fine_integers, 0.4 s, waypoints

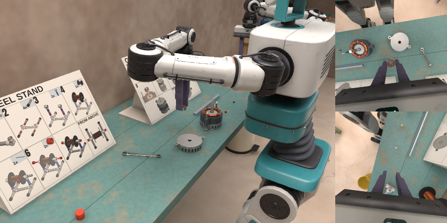R 330 -379 178, -1 0 -100, 98 21 -1, 34. L 365 133 131, 0 0 -100, -4 100 0, 31. Base. Camera -172 991 618, 51 -73 -45, -82 -58 0
33010,-37926,17819,-19746,-24383,65,3448,36519,13266,13133,637,-31400,-43,3074,0,0,0

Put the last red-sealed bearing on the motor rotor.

33002,-37932,17857,-19748,-24384,54,3448,32980,-470,15869,626,-31379,89,2712,0,1,1
